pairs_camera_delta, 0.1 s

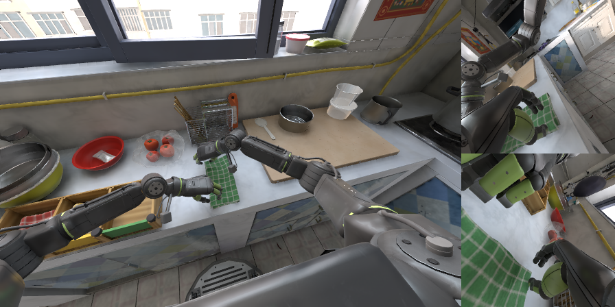R -115 34 719, -17 32 93, -98 6 -19, 29, tips 15 25 124, 23 69 125, 6 69 125, -10 41 65, -22 39 60. L -69 172 593, 31 57 76, -90 42 5, 29, tips 15 -25 124, 24 -68 125, 6 -69 125, -10 -40 66, -22 -39 59. Base. Head -15 48. Camera 600, 0 -67 -74

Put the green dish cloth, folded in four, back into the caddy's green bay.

R: position x=+1 y=-8 z=-10 grip=+1 thumb thumb_x=+0 thumb_y=-1 thumb_z=+0 index index_x=+0 index_y=+0 index_z=+0 middle middle_x=+0 middle_y=+1 middle_z=+0 ring ring_x=+0 ring_y=+0 ring_z=+0 little little_x=+0 little_y=+0 little_z=+1 | L: position x=+2 y=-9 z=-10 rotation rx=+0.0 ry=+0.1 rz=+0.0 grip=+1 thumb thumb_x=+0 thumb_y=+1 thumb_z=+0 index index_x=+0 index_y=+0 index_z=+0 middle middle_x=+0 middle_y=+0 middle_z=+0 ring ring_x=+0 ring_y=+0 ring_z=-1 little little_x=+0 little_y=+0 little_z=+0 | base forward=+0 left=+0 turn_left=+0.0 | head pan=-0.1 tilt=+0.0
